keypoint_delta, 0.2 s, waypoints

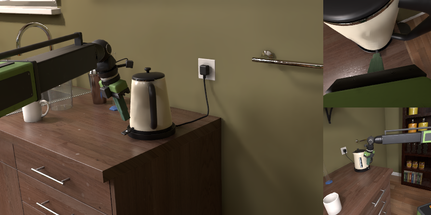R -148 458 1427, 24 95 19, 61 0 -79, 0. Camera 1456, -1 29 96, 100 5 0

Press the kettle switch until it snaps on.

R498499497498500504504500497
